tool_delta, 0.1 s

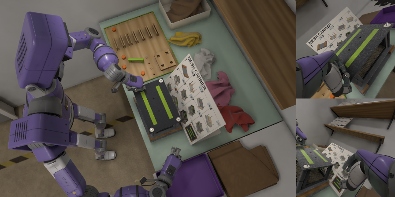R 50 1179 157, 10 84 54, 55 -50 67, 34, tips 15 23 124, 24 71 125, 6 71 125, -10 40 66. L -127 1246 517, -6 100 1, -100 -6 -3, 8, tips 18 -28 107, 18 -59 109, 7 -44 65, -11 -42 57. Base. Camera 1414, -5 94 35, 100 5 0

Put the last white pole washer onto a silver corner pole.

R500500500500500500501t500499500i500500500m500500500r500500500 L500500500500500500492t499498498i500506497m500500500r500500500 B500500500
